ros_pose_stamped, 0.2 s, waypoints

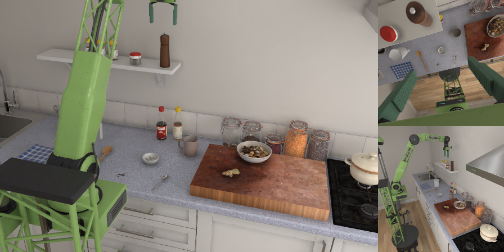R 876 -20 1609, -1 0 -100, 0 -100 0, 104. Base. Camera -817 -619 1956, 86 23 -45, 27 -96 3
pose: {position: {x: 0.8765, y: -0.0204, z: 1.6094}, orientation: {x: 1.000, y: 0.000, z: -0.003, w: 0.001}}
gripper: {position: 0.1040}
base: {forward: 0.0000, left: 0.0000, turn_left: 0.000}

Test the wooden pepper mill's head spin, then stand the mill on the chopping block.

pose: {position: {x: 0.9274, y: -0.0064, z: 1.6034}, orientation: {x: 1.000, y: 0.000, z: 0.000, w: 0.000}}
